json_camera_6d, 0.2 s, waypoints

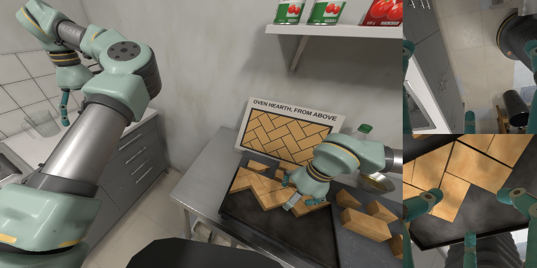R 315 217 496, -1 73 68, 17 68 -72, 78, tips 0 -47 147, 41 24 147, -40 24 146. L -364 -77 490, 0 78 63, 99 9 -11, 142, tips 0 82 147, 71 -41 147, -71 -41 147. Base. Camera 627, 0 -78 -63
{"right": {"position": [0.315, 0.217, 0.496], "rotation": [0.985, -0.107, 0.134, 0.171, 0.675, -0.717], "gripper": 0.078, "thumb": [0.000, -0.047, 0.147], "index": [0.041, 0.024, 0.147], "middle": [-0.040, 0.024, 0.146]}, "left": {"position": [-0.364, -0.077, 0.490], "rotation": [0.144, -0.619, 0.772, 0.990, 0.089, -0.113], "gripper": 0.142, "thumb": [0.000, 0.082, 0.147], "index": [0.071, -0.041, 0.147], "middle": [-0.071, -0.041, 0.147]}, "base": [0.000, 0.000, 0.000]}

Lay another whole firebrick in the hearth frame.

{"right": {"position": [0.378, 0.228, 0.480], "rotation": [1.000, 0.014, -0.015, -0.021, 0.684, -0.729], "gripper": 0.078, "thumb": [0.000, -0.047, 0.147], "index": [0.040, 0.024, 0.147], "middle": [-0.040, 0.024, 0.146]}, "left": {"position": [-0.363, -0.077, 0.490], "rotation": [0.144, -0.620, 0.771, 0.990, 0.089, -0.113], "gripper": 0.142, "thumb": [0.000, 0.082, 0.147], "index": [0.071, -0.041, 0.147], "middle": [-0.071, -0.041, 0.147]}, "base": [0.000, 0.000, 0.000]}
